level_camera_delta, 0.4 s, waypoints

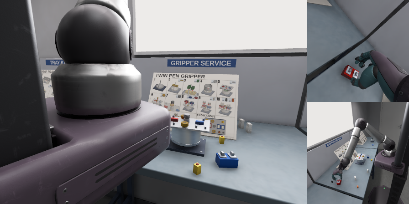R -241 246 828, 0 100 0, 3 0 100, 45, tips 15 17 124, 24 77 125, 6 77 125, -10 40 66, -22 39 60. Base. Camera 311, 0 23 97, 100 -1 0

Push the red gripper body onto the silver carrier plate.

R500529499500499500499t500500500m500500500r500500499l500500500
